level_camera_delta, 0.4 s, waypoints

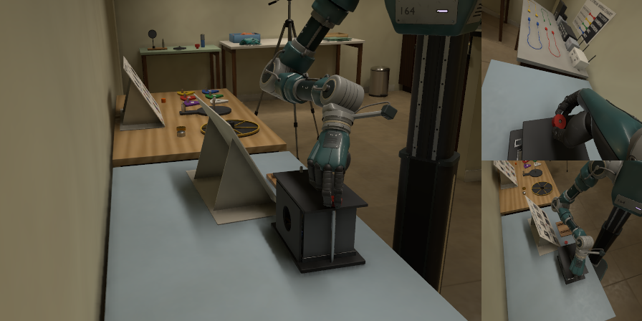R 188 410 913, 1 100 0, -38 0 -92, 22, tips 15 27 125, 24 63 125, 6 65 125, -10 42 56, -22 42 51. Base. Camera 575, -1 33 94, 100 2 0

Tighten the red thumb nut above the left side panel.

R498502501500606502486t501518495i498490498m500495498r500500500l501500500 B500499499
